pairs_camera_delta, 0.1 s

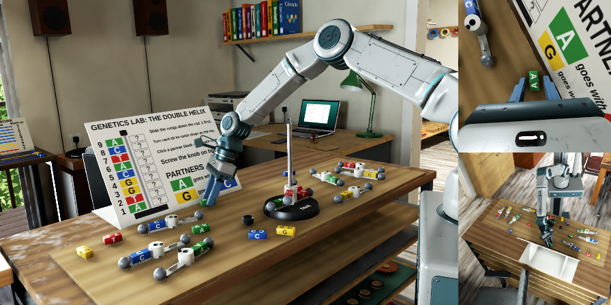R -58 133 1133, -35 93 9, -31 -20 93, 36. Camera 401, -6 -97 -22

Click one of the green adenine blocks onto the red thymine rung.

position x=+0 y=+0 z=+0 rotation rx=+0.0 ry=+0.1 rz=+0.0 grip=-36
